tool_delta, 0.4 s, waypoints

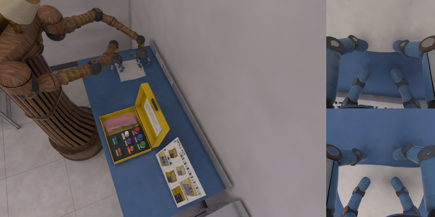R -288 1536 1298, 1 99 -13, 40 12 91, 72, tips 0 -45 179, 46 0 179, 0 46 179, -46 0 179. L -36 1535 1400, 10 99 -9, -92 13 38, 72, tips 0 45 179, 46 0 179, 0 -46 179, -45 0 179. Base. Camera 2392, 10 86 49, 99 -11 0

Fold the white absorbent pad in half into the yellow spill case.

R501502512499501500499i500500500m500500500r501500500 L500502513500500500501t500500500i500500500m500500500r501500500 B500500500
